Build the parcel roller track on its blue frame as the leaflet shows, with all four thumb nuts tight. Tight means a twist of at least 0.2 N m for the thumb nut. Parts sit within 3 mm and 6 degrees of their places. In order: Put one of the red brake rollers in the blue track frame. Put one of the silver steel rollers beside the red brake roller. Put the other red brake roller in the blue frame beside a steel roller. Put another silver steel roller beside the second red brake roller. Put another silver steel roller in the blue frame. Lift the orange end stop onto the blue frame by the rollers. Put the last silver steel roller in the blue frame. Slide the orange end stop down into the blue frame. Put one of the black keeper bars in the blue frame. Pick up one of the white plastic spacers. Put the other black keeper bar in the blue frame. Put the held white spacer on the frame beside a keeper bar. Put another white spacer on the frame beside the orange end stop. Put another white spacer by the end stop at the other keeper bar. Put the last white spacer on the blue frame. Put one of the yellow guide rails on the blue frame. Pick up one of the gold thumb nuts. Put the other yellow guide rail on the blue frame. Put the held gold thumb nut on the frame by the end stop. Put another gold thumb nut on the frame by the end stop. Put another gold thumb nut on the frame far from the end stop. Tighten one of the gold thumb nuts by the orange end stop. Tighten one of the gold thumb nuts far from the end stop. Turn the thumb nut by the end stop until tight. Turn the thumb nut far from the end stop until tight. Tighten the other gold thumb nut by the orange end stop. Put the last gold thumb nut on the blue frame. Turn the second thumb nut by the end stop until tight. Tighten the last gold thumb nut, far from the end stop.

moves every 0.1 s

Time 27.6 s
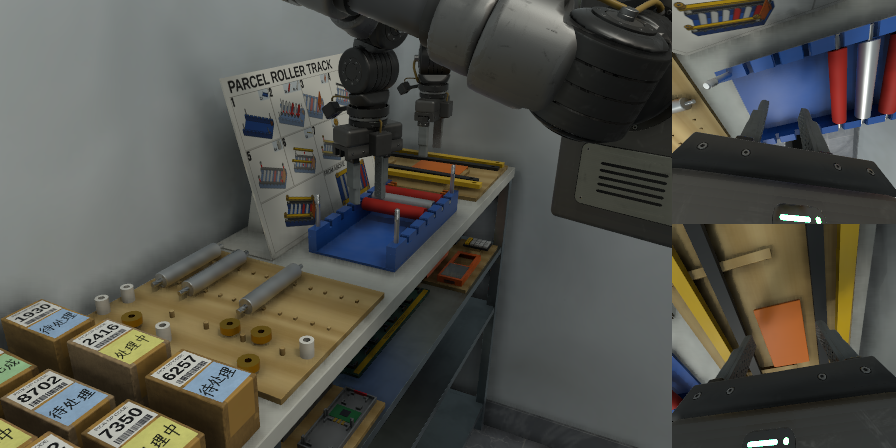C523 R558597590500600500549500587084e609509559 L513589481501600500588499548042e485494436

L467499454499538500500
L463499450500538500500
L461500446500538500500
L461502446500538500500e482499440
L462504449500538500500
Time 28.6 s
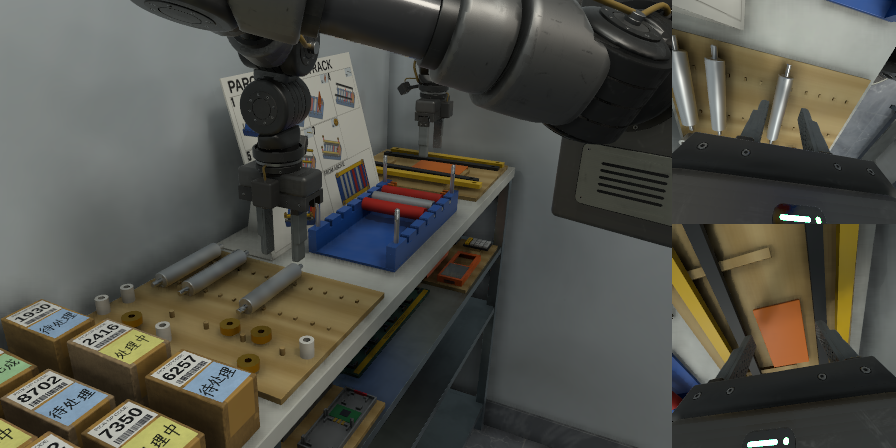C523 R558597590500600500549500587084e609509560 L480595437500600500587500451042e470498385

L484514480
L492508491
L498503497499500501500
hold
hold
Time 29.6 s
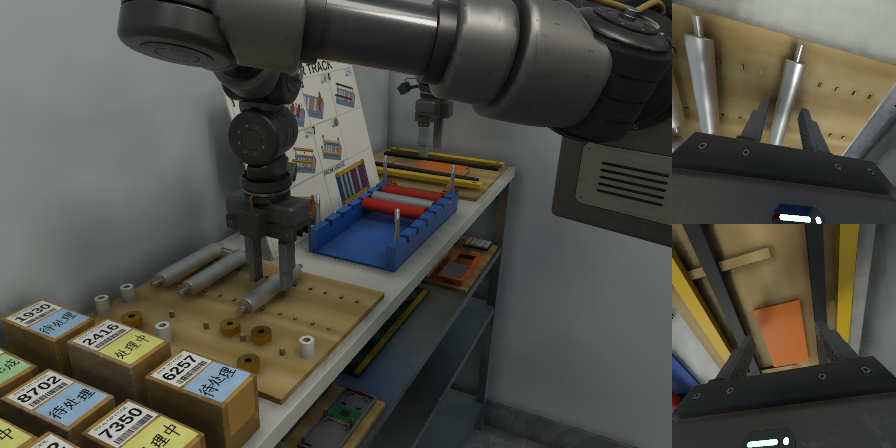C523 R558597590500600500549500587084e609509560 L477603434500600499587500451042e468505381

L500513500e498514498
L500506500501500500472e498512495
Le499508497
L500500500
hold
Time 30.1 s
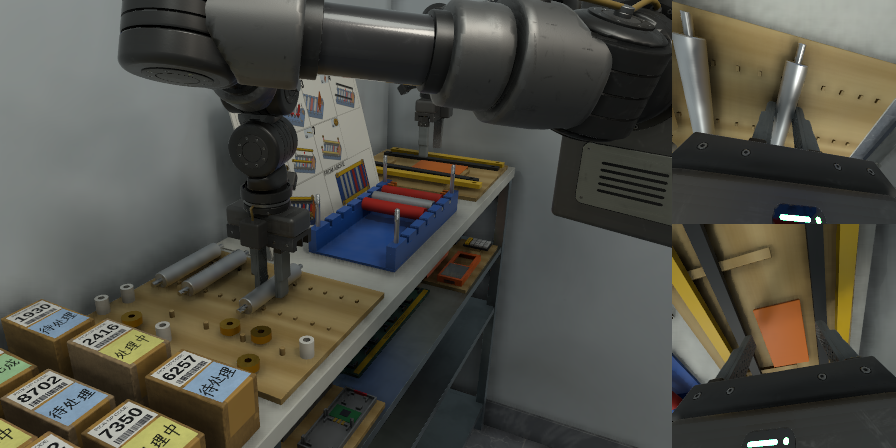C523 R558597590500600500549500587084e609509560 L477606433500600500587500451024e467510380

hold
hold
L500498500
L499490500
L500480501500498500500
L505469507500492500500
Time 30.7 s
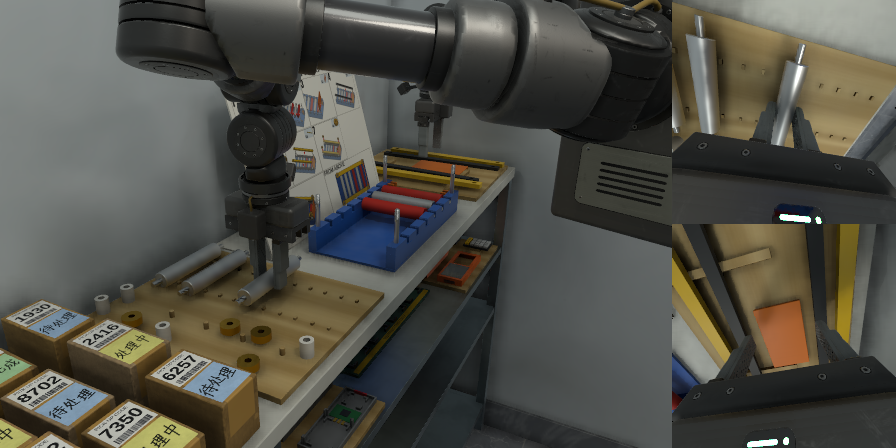C523 R558597590501600500549500587084e609509560 L477601434500600500588500452024e468508379

L512462514499484500500
L521459527499474500500
L529462537499468500500e507466539
L535467544500464500500e512462549
L538472547500464500500e515466554
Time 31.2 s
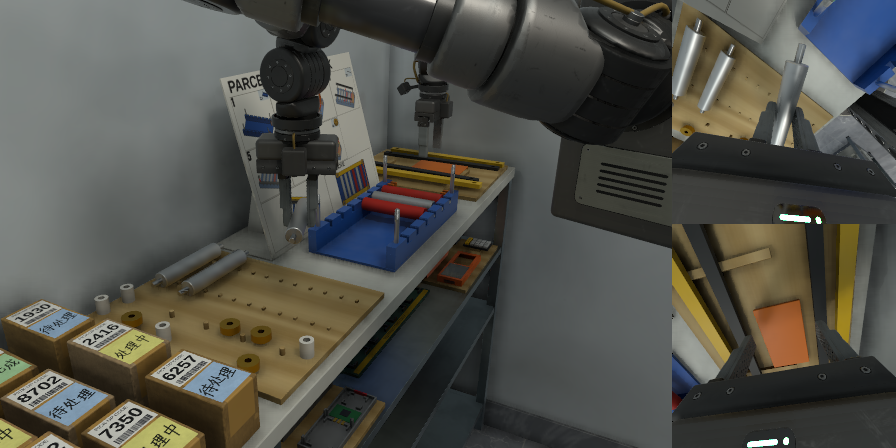C523 R558597590501600500549500587084e609509560 L489584449500600500600500498024e471495393

L541480549500464500500e515479557
L542488552500465499500e517489561
L540499553500465499500e519498563
L538507554500465500500e520505562
L538515553501465500500e522512560
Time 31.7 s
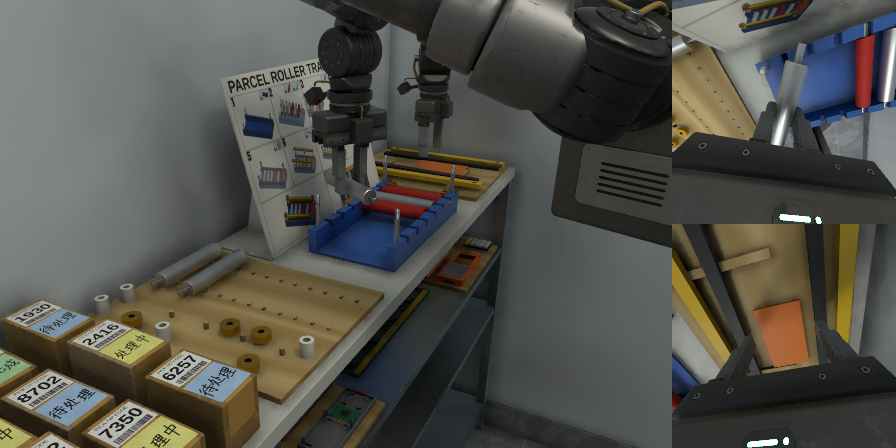C523 R558597590500600500549500587084e609509560 L508582475500600499584500554024e479489422

L540520552501465500500
L535525544501467500500
L528529535501470500500
L518528522501479500500
L509522510500489500500
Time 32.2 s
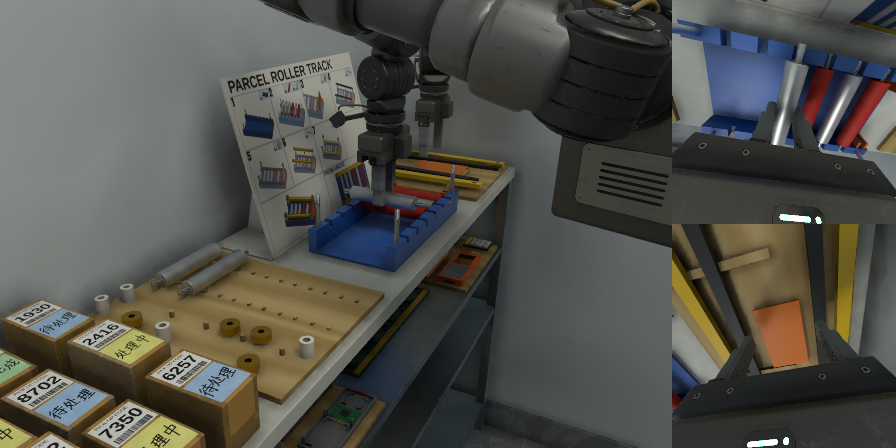C523 R558597590500600500549500587084e609509560 L522594492501600500551500586024e489500445

L502513502500495500500
L500505500
hold
hold
L501504499500501501500
L502510499
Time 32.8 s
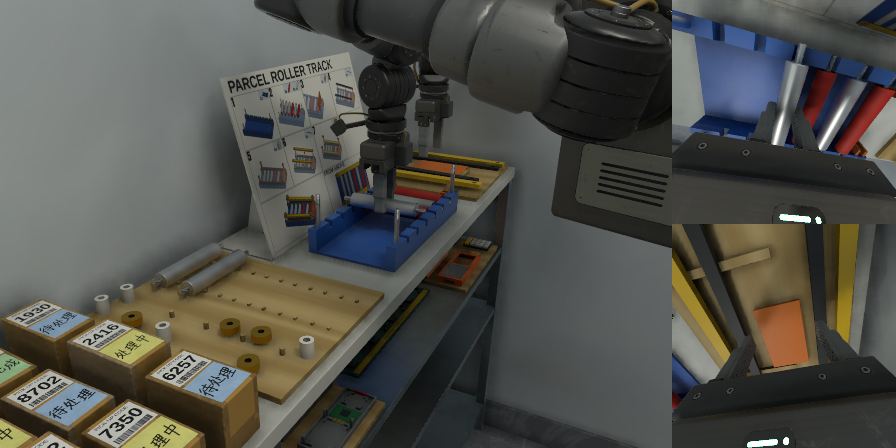C523 R558597590500600500549500587084e609509560 L522597493500600500549500587024e490503447

L502513498
L501510499
L500506499
L500503499501500500514
L500501499501500500508
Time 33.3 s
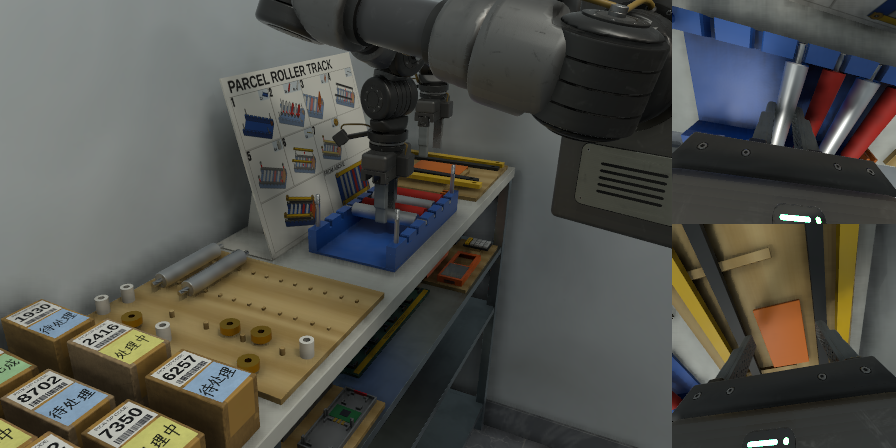C523 R558597590500600500549500587084e609509560 L523601492500600500549500587024e490507448

hold
hold
L500498500
L501489500
L499480499500499500510
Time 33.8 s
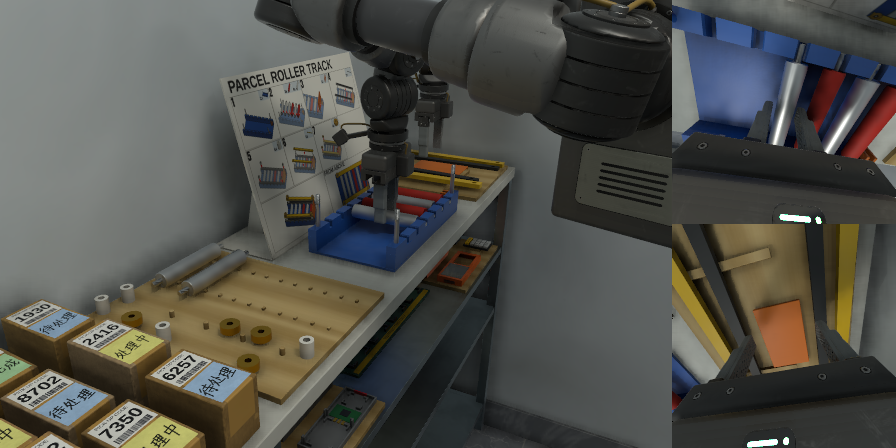C523 R558597590500600500549500587084e609509560 L523600492500600500549500587032e489506447

L490473489500490500500e493479484
L478473476499480500500e484477470
L466477462500472500500e478474456
L460484453500469499500e474479446
L457489447500467499500
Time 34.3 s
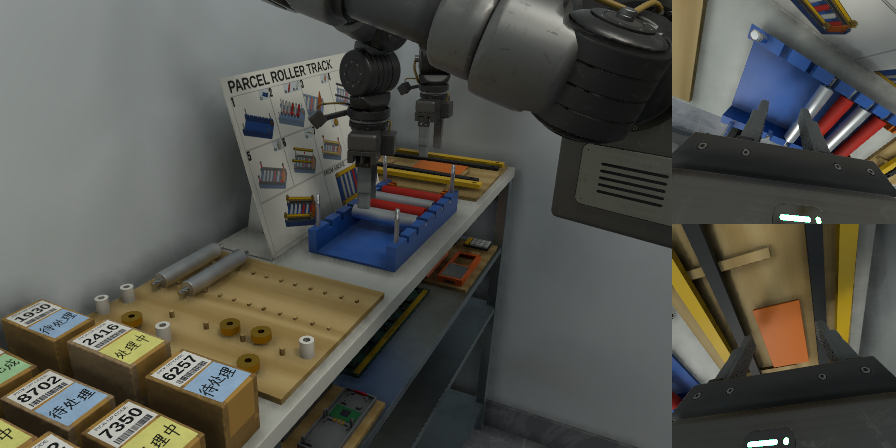C523 R558597590500600500549500587084e609509559 L512589479500600501518499598042e482495432

L458494445499467499500
L460498442499466500500
L460500443499466500500
L455502451500466500500e486507438
L446504462499466500500e490508446
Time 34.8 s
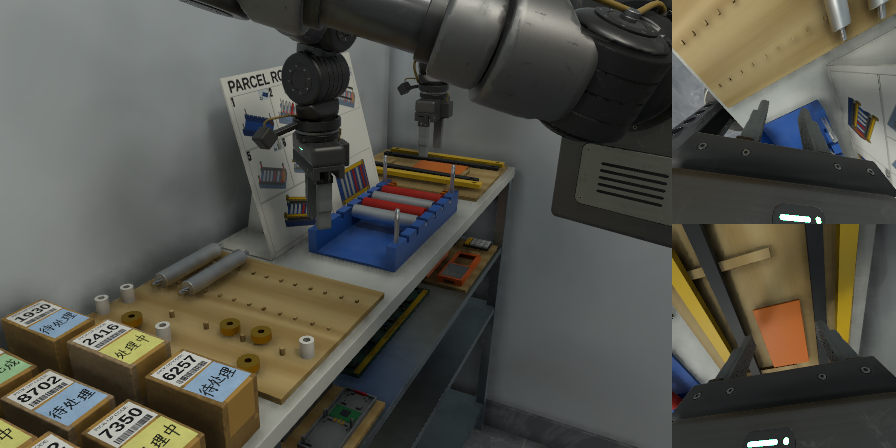C523 R558597590500600500549500587084e609509560 L491588453500600501463500593042e471497400

L437508477499468500500e494510463
L433512488499471500500
L435517495500471501500
L442520497500470501500
L458518498500476501500
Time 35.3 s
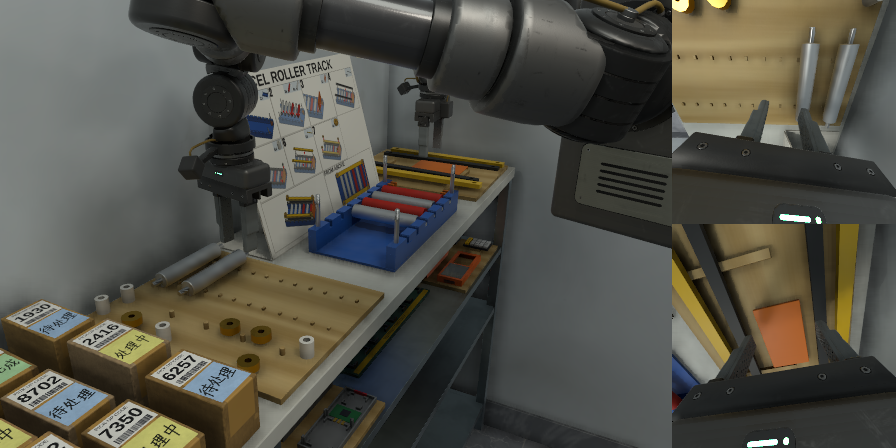C523 R558597590500600500549500587084e609509560 L461594446501600500422500562042e468504389

L471512500500484501500
L486506502500492501500
L495502502
hold
hold
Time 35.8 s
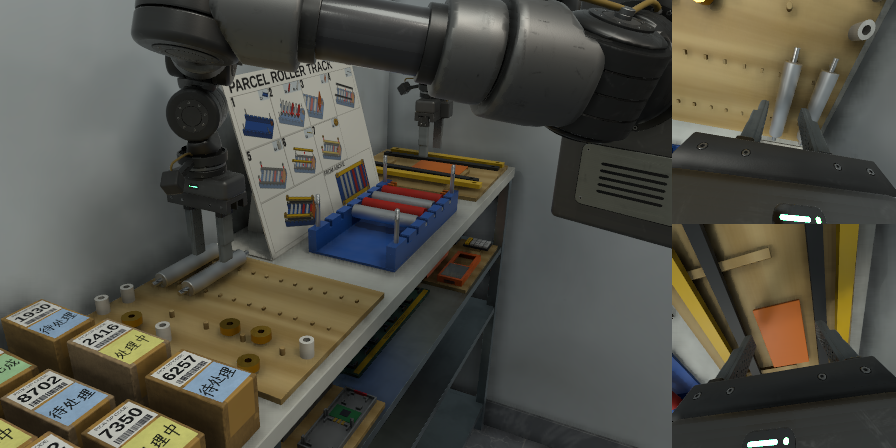C523 R558597590500600500549500587084e609509559 L454597446500600500413500549042e468506391

hold
L501507502
L503515503
L503521502
L502520501
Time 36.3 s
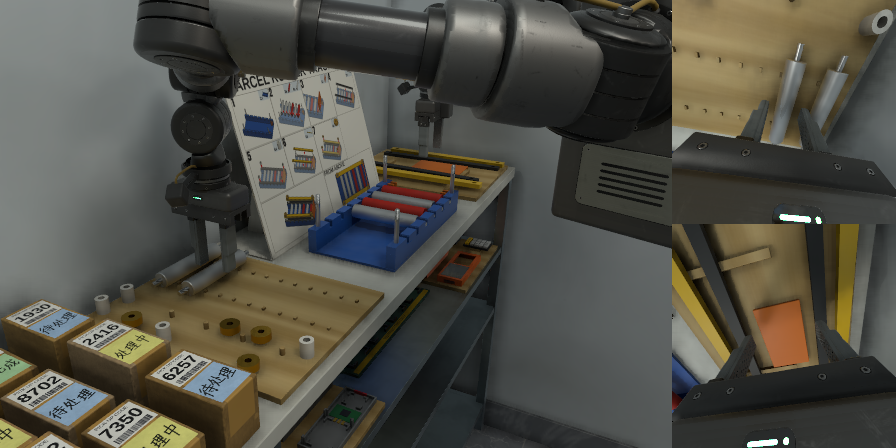C523 R558597590500600500549500587084e609509560 L455603447500600500413500549042e467509392

L501513500
L501507499500500500472
hold
hold
hold
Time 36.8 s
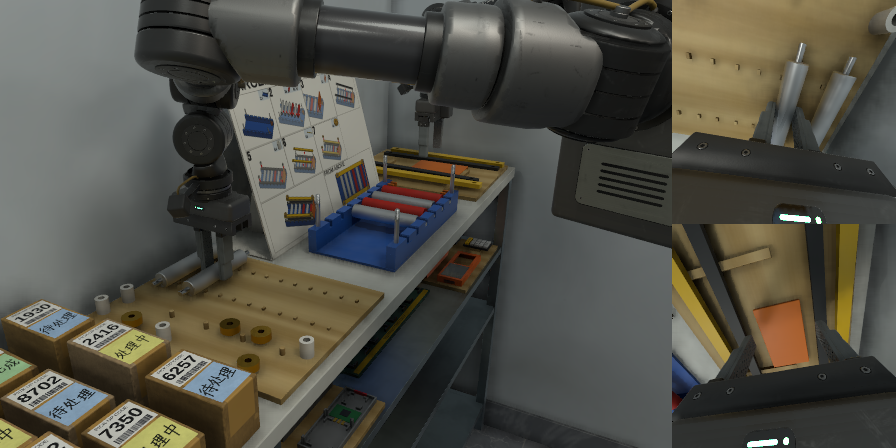C523 R558597590500600500549500587084e609509560 L455606447500600500413500549024e467511392

L500498500
L500490500e501492500
L502482500e502485498
L515480495e502485491
L530484492500502500500e501491486
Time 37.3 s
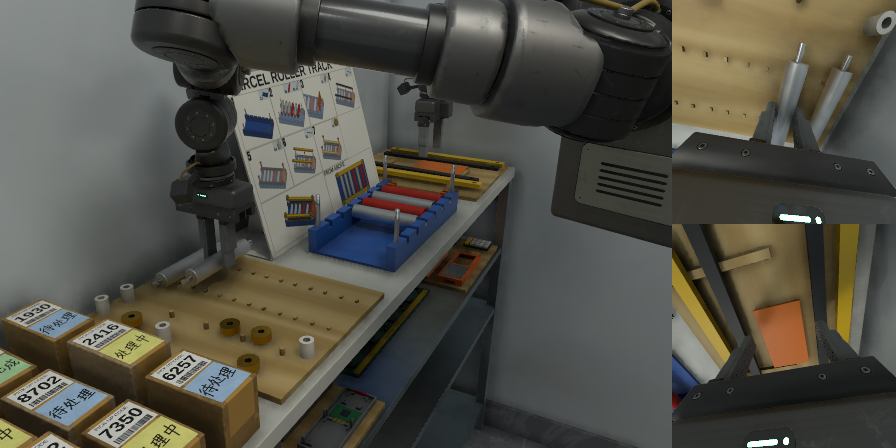C523 R558597590500600500549500587084e609509560 L458600446500600500413500549024e468507391

L544490498500510500500e501494494
L551495511500518500500e501495510
L558496521500524500500e503493527
L562494527500527500500e505491537
L562492530500528499500e508490545
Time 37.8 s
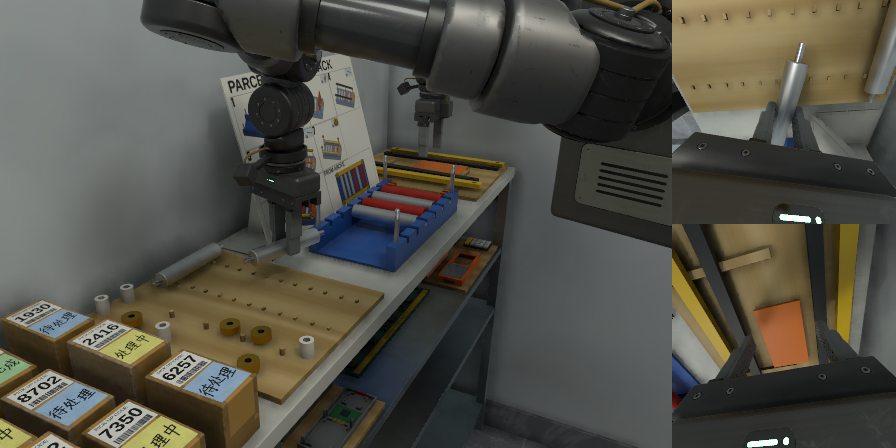C523 R558597590501600500549500587084e609509559 L484597453499600501434499576024e469504397

L560492531500528499500e511490550
L555492530500531499500
L551493529500534500500
L547495528500536500500
L545496528500537500500
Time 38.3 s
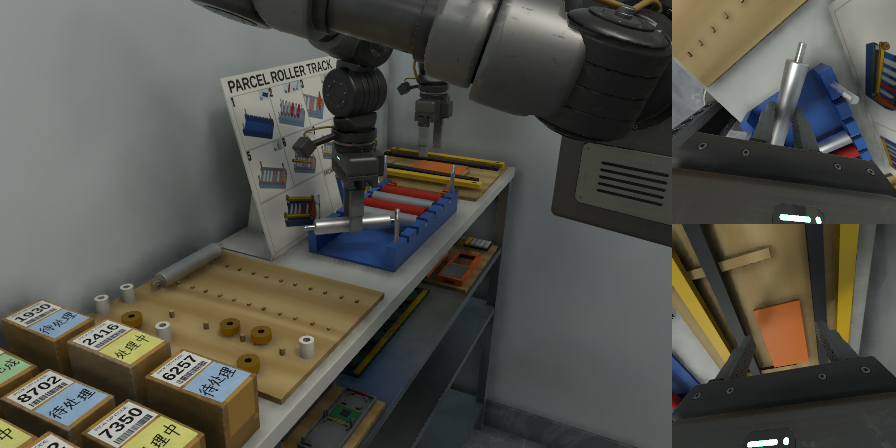C523 R558597590500600500549500587084e609509560 L510594467500600500484500599024e475500421

L539496527500537499500
L531496526500537499500e521492535
L518497528500536500500
L507498529500533500500
L498502522500524500500
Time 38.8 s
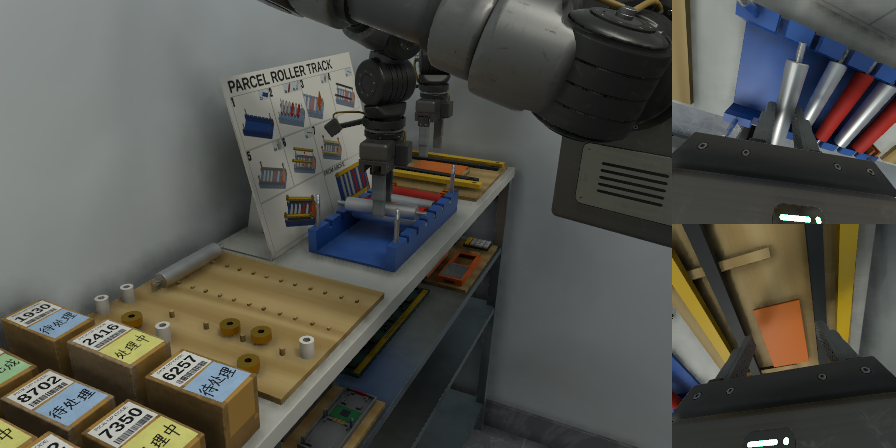C523 R558597590500600500549500587084e609509560 L520593481500600499542500591024e485497438

L493506513500514500500
L494505505501506500500
L497502501
hold
hold
